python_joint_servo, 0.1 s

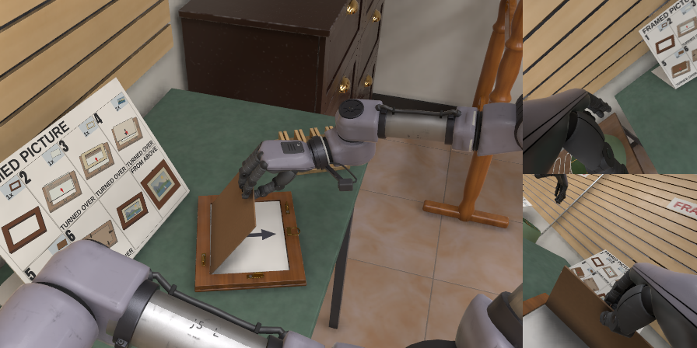R joints -1 1 85 72 -29 -82, 538 -145 981, 58 24 -78, 65 43 62, 1, tips 15 37 124, 21 54 126, 5 53 124, -11 50 121, -29 50 109. L joints 22 23 85 23 -70 -2, 593 425 1120, 0 0 -100, -100 0 0, 96, tips 15 12 123, 26 -105 124, 5 -106 125, -16 -106 122, -40 -102 103. Torso joints 713. Camera 247 604 1667, 26 -74 -62, -94 -33 -1
right.servo_j([-0.010, 0.020, 1.475, 1.265, -0.503, -1.428])
right.gripper.move(0.001)
right.move_thumb(0.015, 0.037, 0.124)
right.move_index(0.021, 0.054, 0.126)
right.move_middle(0.005, 0.053, 0.124)
right.move_ring(-0.011, 0.050, 0.121)
right.move_little(-0.029, 0.050, 0.109)
left.servo_j([0.384, 0.393, 1.480, 0.404, -1.225, -0.037])
left.gripper.move(0.096)
left.move_thumb(0.015, 0.012, 0.123)
left.move_index(0.026, -0.105, 0.124)
left.move_middle(0.005, -0.106, 0.125)
left.move_ring(-0.016, -0.106, 0.122)
left.move_little(-0.040, -0.102, 0.103)
torso.move(0.713)

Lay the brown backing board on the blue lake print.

right.servo_j([-0.014, 0.013, 1.483, 1.216, -0.509, -1.386])
right.gripper.move(0.003)
right.move_thumb(0.015, 0.036, 0.124)
right.move_index(0.021, 0.056, 0.126)
right.move_middle(0.005, 0.055, 0.124)
right.move_ring(-0.011, 0.052, 0.121)
right.move_little(-0.030, 0.052, 0.109)
